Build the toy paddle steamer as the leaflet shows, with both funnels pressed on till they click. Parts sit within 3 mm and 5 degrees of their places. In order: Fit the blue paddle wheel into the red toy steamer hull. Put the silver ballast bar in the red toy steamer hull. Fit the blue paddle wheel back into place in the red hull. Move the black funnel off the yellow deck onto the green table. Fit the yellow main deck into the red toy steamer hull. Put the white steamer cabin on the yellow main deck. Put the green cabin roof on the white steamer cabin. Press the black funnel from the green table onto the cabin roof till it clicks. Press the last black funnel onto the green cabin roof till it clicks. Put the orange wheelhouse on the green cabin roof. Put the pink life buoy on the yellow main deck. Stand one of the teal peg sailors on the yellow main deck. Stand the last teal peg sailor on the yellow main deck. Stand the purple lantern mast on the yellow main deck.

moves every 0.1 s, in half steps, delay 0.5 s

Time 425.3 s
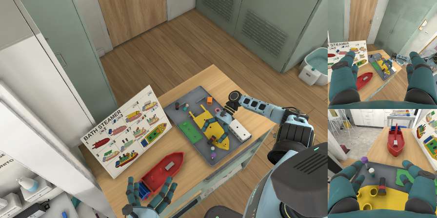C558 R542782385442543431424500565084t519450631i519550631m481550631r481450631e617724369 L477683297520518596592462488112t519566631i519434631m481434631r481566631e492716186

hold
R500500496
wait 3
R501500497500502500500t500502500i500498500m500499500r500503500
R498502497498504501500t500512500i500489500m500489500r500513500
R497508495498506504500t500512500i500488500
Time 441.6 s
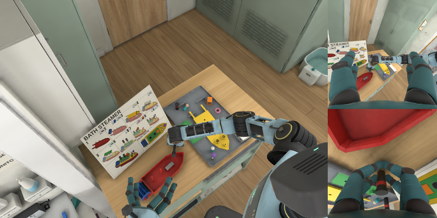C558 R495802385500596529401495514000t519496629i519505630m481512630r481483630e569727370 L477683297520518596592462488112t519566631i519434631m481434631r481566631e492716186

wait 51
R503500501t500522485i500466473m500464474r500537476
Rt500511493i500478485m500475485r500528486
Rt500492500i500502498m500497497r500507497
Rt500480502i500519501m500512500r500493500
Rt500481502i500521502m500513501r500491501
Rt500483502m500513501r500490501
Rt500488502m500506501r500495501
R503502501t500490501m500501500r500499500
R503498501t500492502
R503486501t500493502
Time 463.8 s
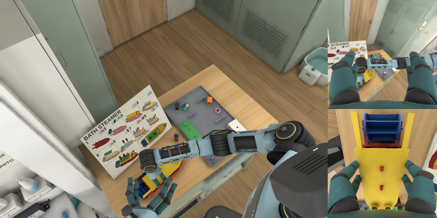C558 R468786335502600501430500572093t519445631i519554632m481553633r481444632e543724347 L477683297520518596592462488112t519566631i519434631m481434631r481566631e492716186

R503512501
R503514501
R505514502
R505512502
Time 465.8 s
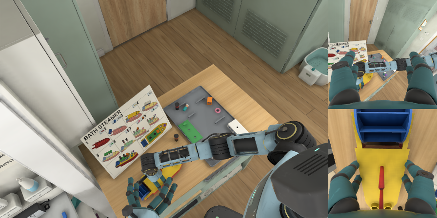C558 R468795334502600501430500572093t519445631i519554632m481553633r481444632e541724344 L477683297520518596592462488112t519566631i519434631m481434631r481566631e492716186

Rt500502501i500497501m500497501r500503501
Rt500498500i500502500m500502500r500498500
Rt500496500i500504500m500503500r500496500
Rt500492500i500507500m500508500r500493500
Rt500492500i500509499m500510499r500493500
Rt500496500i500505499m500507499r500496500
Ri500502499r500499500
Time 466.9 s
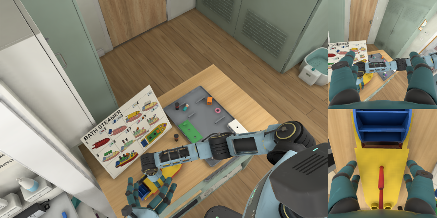C558 R468796335502600501430500572111t519436631i519562632m481562632r481436631e542724344 L477683297520518596592462488112t519566631i519434631m481434631r481566631e492716186

R504412500
R504410500
R502422499
R503438501
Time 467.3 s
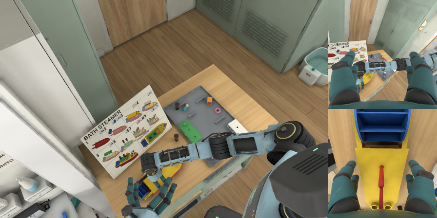C558 R468794335502600502430500572112t519435631i519564631m481565632r481435631e542724345 L476683297520518596592462488112t519566631i519434631m481434631r481566631e492716186

R503458501
R503476501
hold
hold
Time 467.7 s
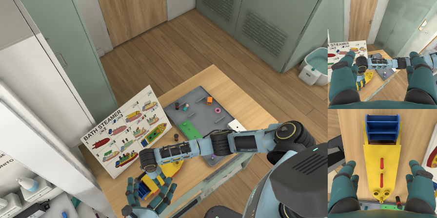C558 R468782334501600502430500572112t519435631i519565631m481565632r481435631e543724348 L477683297520518596592462488112t519566631i519434631m481434631r481566631e492716186

hold
R518496511498496501500t500504500i500496500m500497500r500504500
R534494527496492505500t500511500i500489500m500489500r500511500
R559490547492486507500t500511500i500489500r500511500
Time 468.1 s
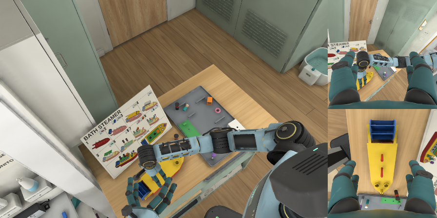C558 R468773335501600502430500572112t519435631i519565631m481565632r481435631e543723349 L476683297520518596592462488112t519566631i519434631m481434631r481566631e492716186

R577486562489482509500t500510499i500490499m500490499r500510499
R593486576487476510500t500510499i500490499m500491499r500510499e603520580
R602484583485474511500t500504499i500491499m500491499r500509499
R608486586485472511500t500504500i500495500m500496500r500505500
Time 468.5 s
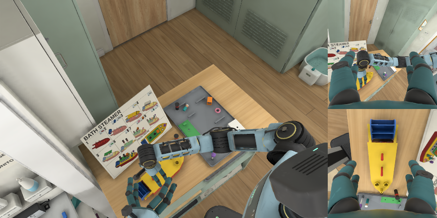C558 R469773335501600501430500571109t519438632i519563632m481563632r481437632e543723350 L476683297520518596592462488112t519566631i519434631m481434631r481566631e492716186

R611486587486470508500
R613488586488468507500t500508501i500492501m500492501r500508501
R614490583489466504500t500501500i500499500m500499500r500501500
R615492582490466503500m500499500
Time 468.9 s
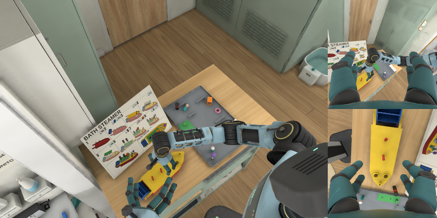C558 R481771345496600495422500563081t519452631i519549631m481550631r481451631e556728360 L477683297520518596592462488112t519566631i519434631m481434631r481566631e492716186

R615494582491464500500
R616496579493462499500
R617500576496460500500
R618502574497458499500
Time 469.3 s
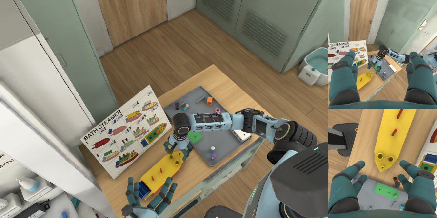C558 R499768360491599486413499549070t519457631i519543631m481544632r481457631e577727373 L477683297520518596592462488112t519566631i519434631m481434631r481566631e492716186

R618508571502456499500
R617510565505456497500
R615514557508454498500e569402516
R607516547511454499500e560416505
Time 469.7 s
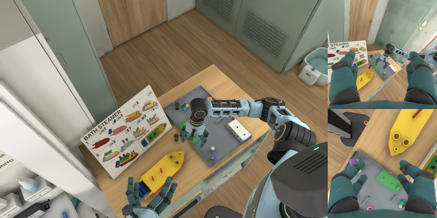C558 R519768373493598480404500529074t519455631i519545631m481544632r481455631e597720381 L477683297520518596592462488112t519566631i519434631m481434631r481566631e492716186

R602520541513454499500e560456484
R598522539516454500500e566494463
R600524538517456502500
R602524541517456502500e574532428
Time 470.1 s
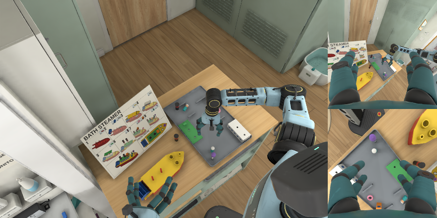C558 R538769385498598480400499505074t519455631i519545631m481544632r481455631e613705385 L477683297520518596592462488112t519566631i519434631m481434631r481566631e492716186

R603526540517456502500e569544415
R594530536515460503500e556550413
R583532529514466504500e542550416
R564534524511474503500e527546430
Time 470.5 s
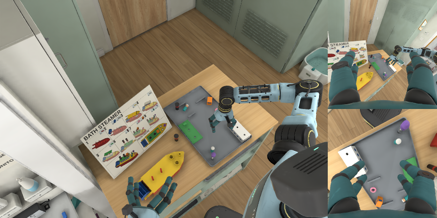C558 R555773393502599487403499477074t519455631i519545631m481544632r481455631e624696383 L477683297520518596592462488112t519566631i519434631m481434631r481566631e492716186

R547534515509482500500e515540445
R527528508506490499500e504530466
R515520503
hold
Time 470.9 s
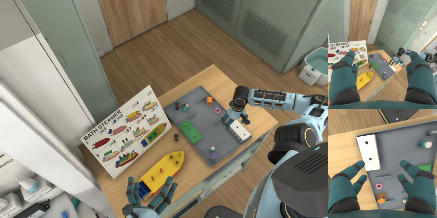C558 R573778400500600497412499452074t519455631i519545631m481544632r481455631e638705367 L477683297520518596592462488112t519566631i519434631m481434631r481566631e492716186

hold
R501500497
hold
hold
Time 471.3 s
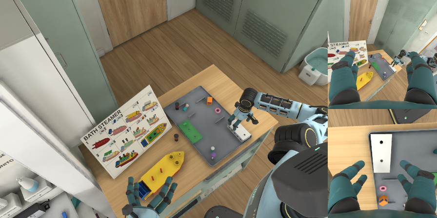C558 R578782403500600500417500445074t519455631i519545631m481544632r481455631e639709361 L477683297520518596592462488112t519566631i519434631m481434631r481566631e492716186

hold
hold
R500500496
hold
hold
R501498497
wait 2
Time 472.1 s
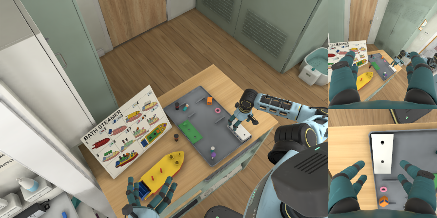C558 R579783403500600501417501445074t519455631i519545631m481544632r481455631e639710360 L477683297520518596592462488112t519566631i519434631m481434631r481566631e492715186

R501508497
R501518497
R503530498
R503540498
R503546498
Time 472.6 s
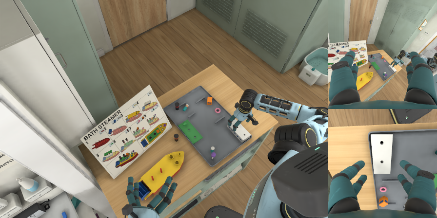C558 R578783402500600501417501445074t519455631i519545631m481544632r481455631e639710360 L477683297520518596592462488112t519566631i519434631m481434631r481566631e492715186

R501546497
R501540497
R502534499
R502524499
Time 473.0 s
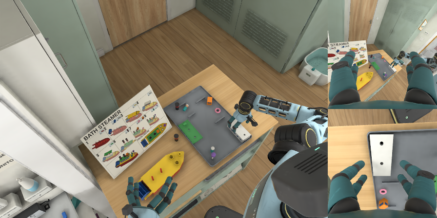C558 R579787402501600500417501445074t519455631i519545631m481544632r481455631e639711360 L477683297520518596592462488112t519566631i519434631m481434631r481566631e492715186

R502514499
hold
R501502497
hold
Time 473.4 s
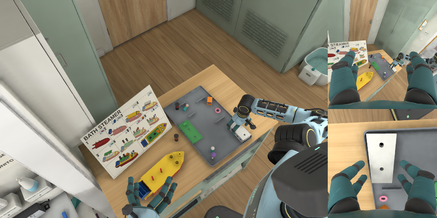C558 R579795402501600500417501445074t519455631i519545631m481544632r481455631e637713360 L477683297520518596592462488112t519566631i519434631m481434631r481566631e492715186

hold
hold
Rt500512500i500488500m500489500r500512500
hold
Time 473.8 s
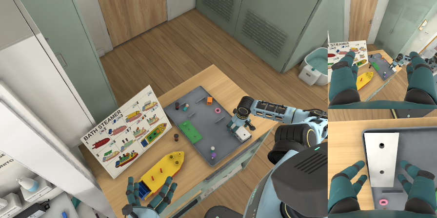C558 R579797402501600500417501445074t519455631i519545631m481544632r481455631e636714360 L477683297520518596592462488112t519566631i519434631m481434631r481566631e492715186

Rt500512500i500488500m500489499r500512500
Rt500505500i500495500m500496499r500505500
Rt500501500i500498500r500501500
Rt500513497i500479495m500479495r500520495
Rt500526492i500460486m500460486r500539486
Rt500534487i500450476m500450476r500549476
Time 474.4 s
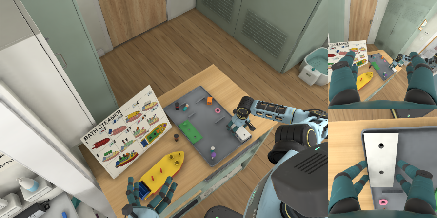C558 R579797402500600501417501445058t519463631i519538631m481538632r481463631e636714360 L477683297520518596592462488112t519566631i519434631m481434631r481566631e492715186

Rt500531489i500453479m500454479r500546479
Rt500528491i500457482m500457482r500542482
Rt500525493i500460485m500460485r500538485
Rt500523494i500462487m500463487r500536487
Rt500522494i500464488m500464488r500534488
Ri500465488m500465488r500533488
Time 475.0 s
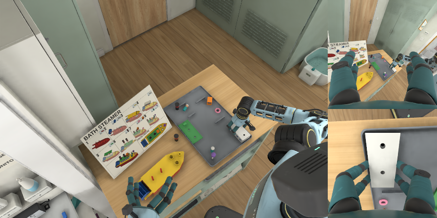C558 R579797402500600501417501445049t519468630i519534631m481533631r481468631e636714360 L477683297520518596592462488112t519566631i519434631m481434631r481566631e492715186

R502496499t500521494i500466489m500466489r500532489
R502484499
R501466497
R491442492498504501500
R476424482498510501500
R449418467500520500500
R425422453500530500500
R403436442500538500500
R392450435500542500500
